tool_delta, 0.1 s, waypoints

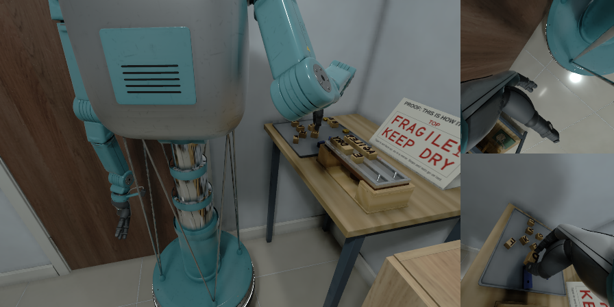R 296 366 780, 0 100 0, 15 0 99, 12, tips 15 27 124, 15 65 125, 7 44 63. L -435 726 611, -4 57 -82, 25 -79 -56, 96, tips 15 12 123, 21 -106 124, 4 -106 125. Base. Camera 1268, -1 52 85, 100 3 0

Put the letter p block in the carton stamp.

R480457468500500534488t501512497i502489497m500501499 L500500500500500500500t500500500 B500500500
